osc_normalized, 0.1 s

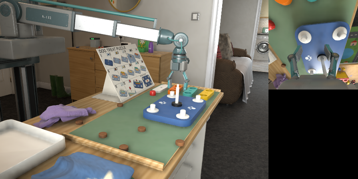R 825 244 94, 0 0 -100, 99 -11 0, 70. Camera 1121 -847 389, -42 87 -27, 90 44 1

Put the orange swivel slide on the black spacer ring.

[-0.042, 0.135, -0.014, -0.002, 0.000, 0.030, -0.45]
